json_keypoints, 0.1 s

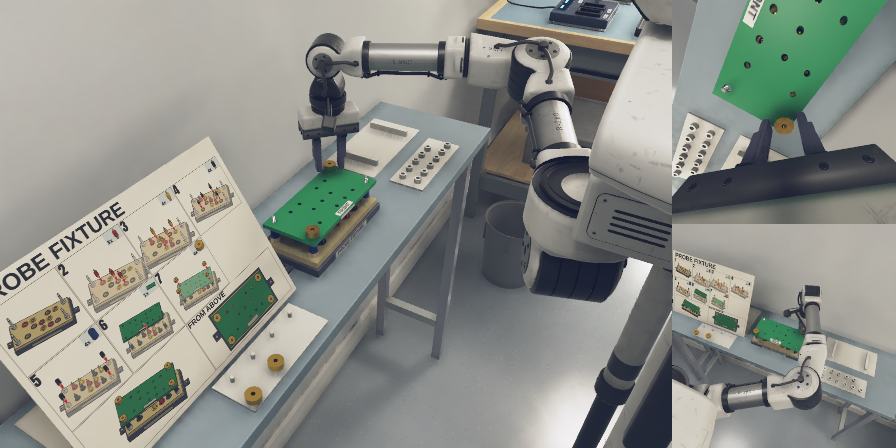R 736 -230 89, 0 0 -100, 70 72 0, 35. Base. Camera 209 619 710, 41 -68 -61, -86 -51 -1
{"arm": {"points": [736.1, -230.1, 209.0, 716.2, -250.1, 89.1, 754.9, -210.5, 88.9]}, "base": [0.0, 0.0, 0.000]}

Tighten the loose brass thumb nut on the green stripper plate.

{"arm": {"points": [736.0, -230.4, 209.6, 728.0, -257.3, 89.7, 743.5, -204.2, 89.5]}}
